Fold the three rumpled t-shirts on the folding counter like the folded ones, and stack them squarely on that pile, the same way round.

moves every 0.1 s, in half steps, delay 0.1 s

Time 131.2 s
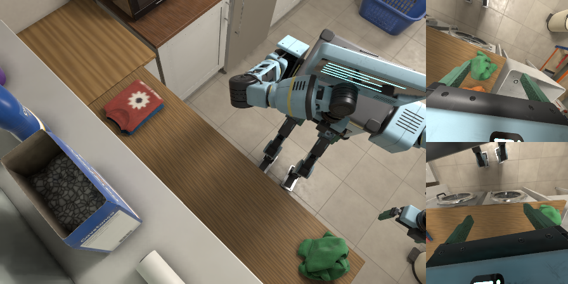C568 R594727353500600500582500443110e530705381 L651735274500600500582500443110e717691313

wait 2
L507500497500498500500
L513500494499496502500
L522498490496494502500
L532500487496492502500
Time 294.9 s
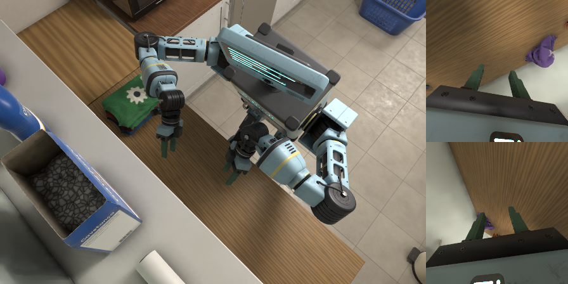C568 R463762346489577438542560568050e438733450 L518757321463583459517462409055e592710289

R501490498492502490500 L518490476513478513500e540504489
R501490498492504490500 L519492474513478513500
R503490499492504490500 L521490470513476513500
R504488498492502490500 L522492469513476513504
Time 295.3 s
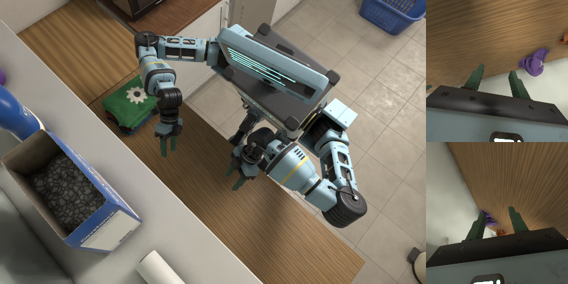C568 R463760346494575434548560564050e438734452 L522754316462583461536474410055e600712287

R504490498493502489500 L522494469514478511500
R504490498493502489500 L520494468516478512500
R501490498492504490500 L521494466515476514500
R501490498494504491500 L522494464513476513500
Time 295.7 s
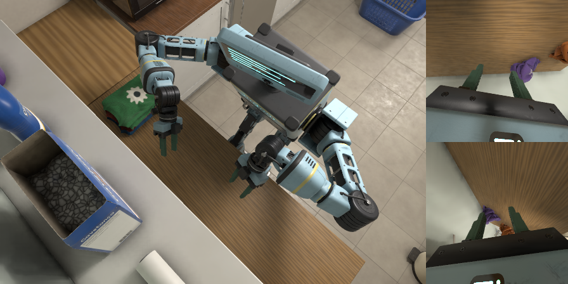C568 R464758346498571430554560560050e438736454 L527753309460584463553488416059e609715284

R503490499495502490500 L525494464513476513500
R503488499493502489500 L525496464513478513500e550514498
R503488499492504490500 L526498462513478513500
R503488499492504490500 L525498459514476511500
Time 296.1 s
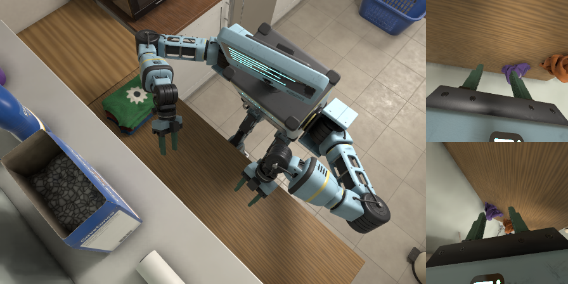C568 R464755345502568427560558555050e438736456 L532752301458583464567502426059e620719283

R504490498493502489500 L525500459514476511500
R503488499494502491500 L522498462511480512500
R501492498496502495500 L515500476507488507500
L505500492503494502500
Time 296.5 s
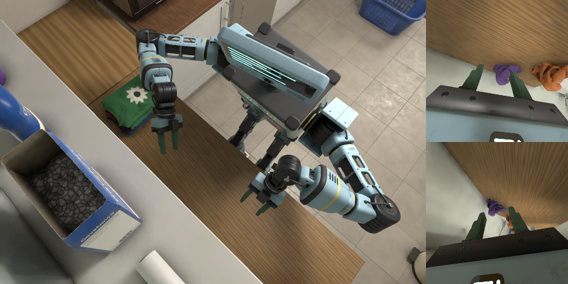C568 R465753345505564423565556551050e438737458 L537752293457583465577515438059e630723284

R500500500
hold
R500500500498500499500 L502500497501500503500
R503496499496500495500 L512500481506492506500
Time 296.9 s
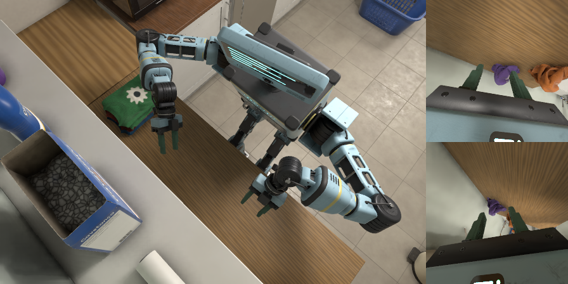C568 R465753345505564423565556551050e438737458 L537752292457583465578515439059e631724284

R503490499494502491500 L521500466511482509504
R503486499494504491500 L526500458513478513500
R504486500493502489504 L527500456513476513500
R506488499492502486500 L527500453510480511500
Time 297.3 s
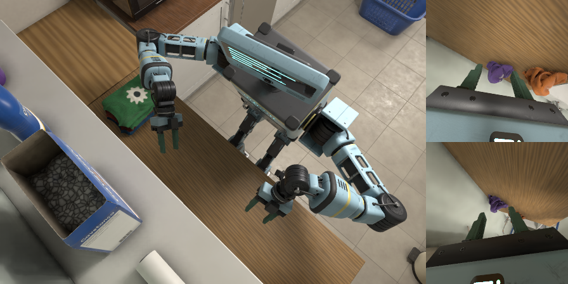C568 R465751345507560420569554547050e438738459 L542752285455582466583526451063e638727285

R506488499493500484500 L528500451506486506500
R511486497494498480500 L535504444497492501500
R515484498493496474500 L541508434490498494504
R521482497492494471500e500504507 L546514423486502492500
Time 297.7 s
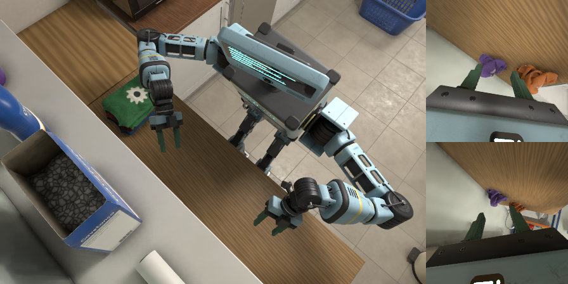C568 R467748345516555418576546545054e438739461 L549752274455581463587529460063e646731288

R523478498492494471504 L549518413486502492503e541514518
R525478497494494472500e500508500 L552522405486500492500
R528476496494494472500 L551522400485500493503
R529486495495494471500 L549534399486502492500
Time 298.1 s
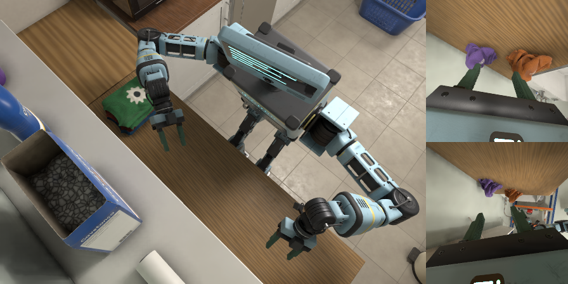C568 R473743344530546416583532547058e439740462 L560756255460580456588519456072e654735291

R529476495492496471505 L545528401485502493503
R525482497493494470500 L540536405486502492500
R523484498495494471500 L532536411485502493503
R518484497494494472500 L521538417485502493500e497500498
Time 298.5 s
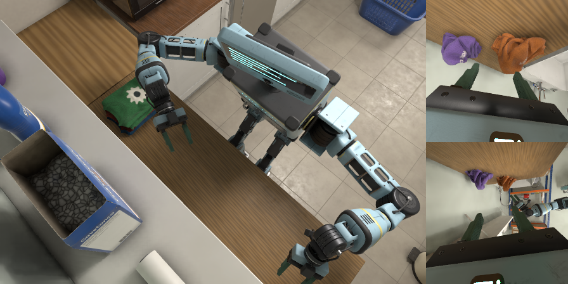C568 R478739343542534416586515549063e438744461 L570763234464578449588510453078e658739293

R515488498494494472503 L511542425486500492500
R510492499493496477500 L495544436489500495500
R503500499496498483500 L483554447493500496500
L476562452
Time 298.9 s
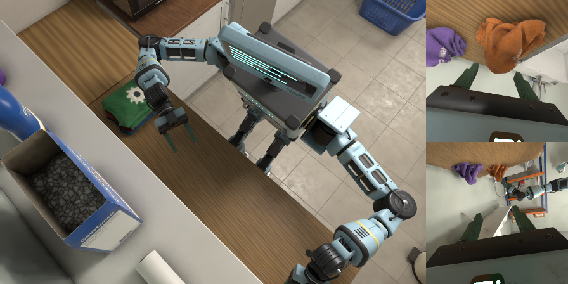C568 R481737343550522416586501551066e439748461 L572773218467575443588501452078e655739292

L474572458
R501500498 L478564467e467506484
L483548475499500502500
L489524488
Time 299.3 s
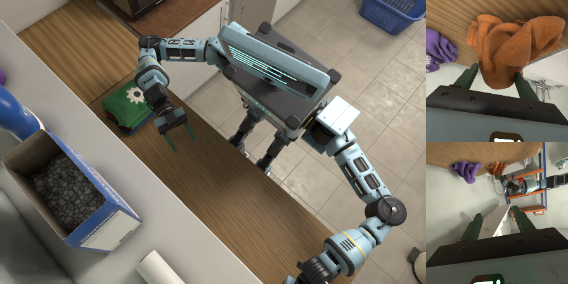C568 R481736343550521416586500552066e439749461 L567786210468575442588500452078e648742288

hold
hold
L500498500500500500460
L498500499500500500460
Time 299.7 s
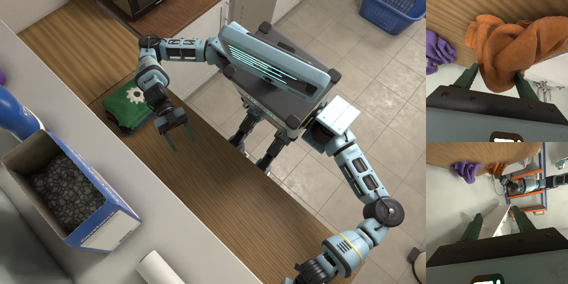C568 R481737343550521416586500552066e439749461 L567789209468574442588500452078e646742287

L498500499500500500460
L500500500500500500490
L500500500500500500490
L500500500500500500490
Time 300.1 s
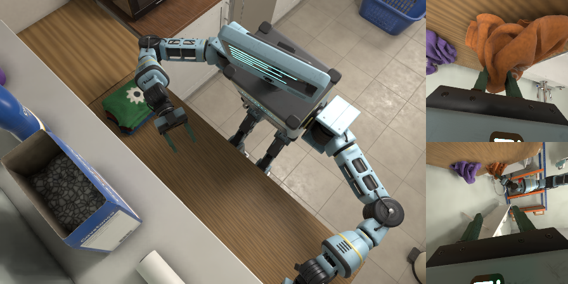C568 R481737343550521416586500552066e439749461 L566789209468574442588500452040e646742287

L500500500500500500490
L500500500500500500490
L500500500500500500490
L500500500500500500490
L500500500500500500490
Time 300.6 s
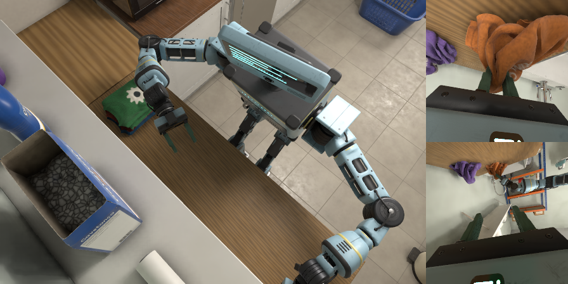C568 R481737343550521416586500552066e439749461 L566789209468574442588500452023e646742287

hold
L500500500500500500493
L500500500500500500494
hold
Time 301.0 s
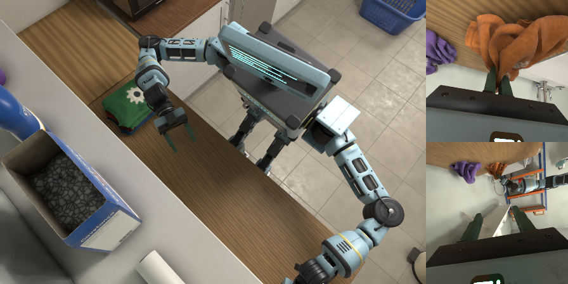C568 R481737343550521416586500552066e439749461 L566789209468574442588500452007e646742287

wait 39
R503500499
hold
hold
hold
L503478507499504502500
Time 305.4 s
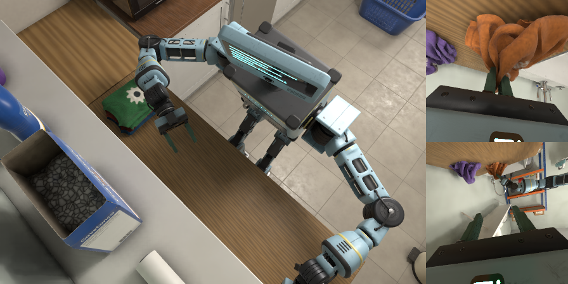C568 R482737343550521416586500552066e439749461 L566789209468574442588500452007e646742287

L506452513496506502500
L511424521496508502500
L511408528496512502500
L508398533495514504500
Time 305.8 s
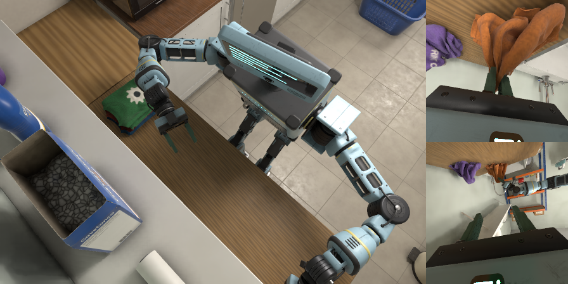C568 R482737343550521416586500552066e439749461 L568777212464573442585500447007e650741289

L505402534495512504500
L502402534495512504500
L499404535495514504500
L499406535495514504500
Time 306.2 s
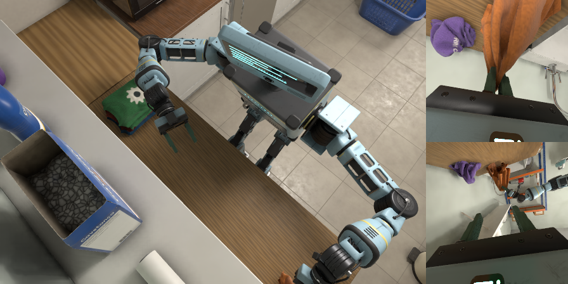C568 R482737343550521416586500552066e439749461 L569755220456569443580501439007e655738292

L498408537494512506500
L497412538494512506500
L496416540495514504500e502480504
L491420541494516506500
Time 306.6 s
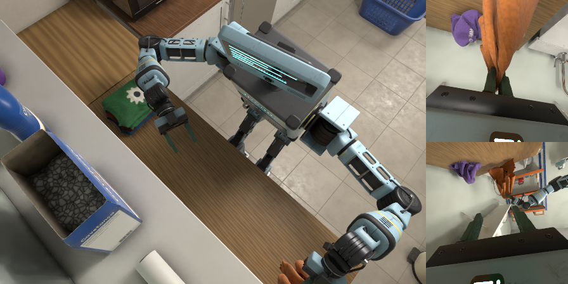C568 R482737343550521416586500552066e439749461 L568736228448565444573500432007e657735293

L487422544495518508500
L483428546496520507500
L478422550495520508500
L473426554496518510500
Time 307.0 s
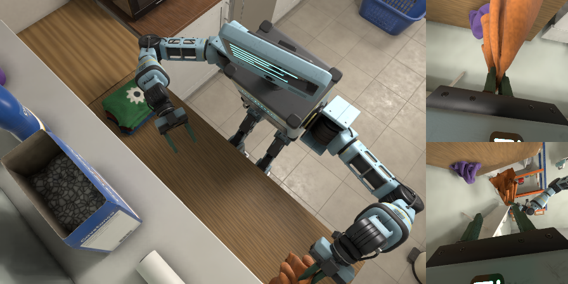C568 R482737343550521416586500551066e439748461 L565719237438560450564501423007e656732293

L470426556496520510500e484476495
Re498506499 L464428558495520508500
L460428560495518508500e475472494
L457432565496518510500
